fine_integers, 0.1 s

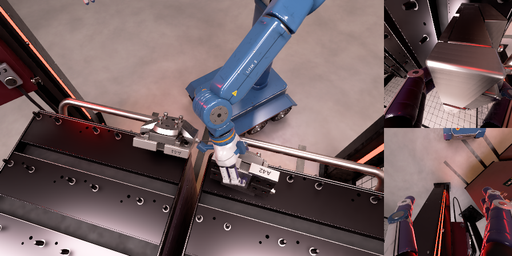R 660 -223 189, 0 0 -100, 0 100 0, 126, tips 0 -75 146, 12 74 147, -12 74 147. L 538 664 115, -7 51 -86, -77 -57 -28, 62, tips 0 78 138, 12 0 139, -12 -1 140. Camera 710 801 815, -17 -42 -89, -87 48 -6
66033,-22320,18878,3,-31375,28,12610,0,-7488,14559,1152,7362,14675,-1151,7362,14675,53814,66362,11500,-24105,11169,4015,6181,0,7812,13799,1151,-39,13855,-1151,-119,13997

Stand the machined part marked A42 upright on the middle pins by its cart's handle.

66006,-22504,18877,2,-31403,-2,12610,0,-7487,14560,1152,7360,14675,-1152,7360,14675,53683,66040,12991,-24267,11246,4105,4725,0,-1988,12399,1152,-805,1968,-1151,-1168,1946
